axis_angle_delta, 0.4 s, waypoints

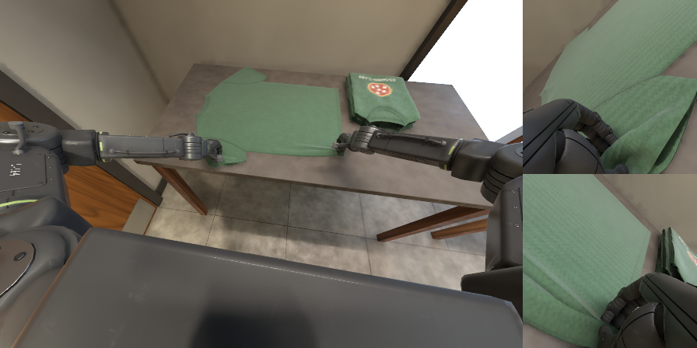R 611 -234 12, 0 0 -100, 100 0 0, 6, tips 14 38 98, 17 53 103, 3 59 103, -10 61 102, -23 62 92. L 500 251 13, 0 0 -100, -100 0 0, 22, tips 13 -25 102, 18 -59 104, 3 -62 104, -10 -61 102, -23 -63 92. Base. Camera 120 11 588, 50 8 -86, 16 -99 0

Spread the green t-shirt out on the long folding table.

right position: 0.0 0.0 0.0; rotation: -0.52 0.84 -0.12 0.1; gripper: 0.8; thumb: -0.1 -0.6 0.5; index: 0.0 -0.2 0.1; middle: 0.0 -0.5 0.0; ring: 0.0 -0.9 0.0; little: 0.0 -0.8 0.0
left position: -0.1 0.0 -0.2; rotation: 0.24 0.93 0.27 0.1; gripper: 0.5; thumb: 0.0 -0.7 -0.1; index: 0.0 0.8 -0.1; middle: 0.0 0.9 0.0; ring: 0.0 0.9 0.0; little: 0.0 1.0 0.0
base: 0.0 0.0 0.0
